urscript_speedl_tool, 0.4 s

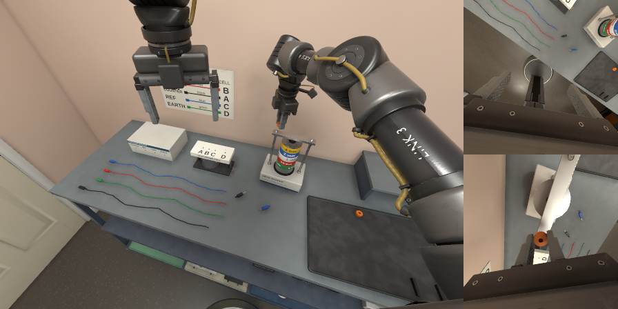R 192 435 592, 0 100 0, 14 0 -99, 25. L -94 211 316, 0 100 0, 100 0 9, 110. Base. Camera 740, 0 72 70, 100 0 0

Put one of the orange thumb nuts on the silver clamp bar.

speedl(in_tool([-0.022, 0.003, 0.031, -0.01, -0.01, -0.84]), a=5) # right
rq_move(223) # right
speedl(in_tool([0.000, 0.000, 0.000, 0.00, 0.00, 0.00]), a=5) # left
rq_move(0) # left
set_base([0.000, 0.000, 0.000])
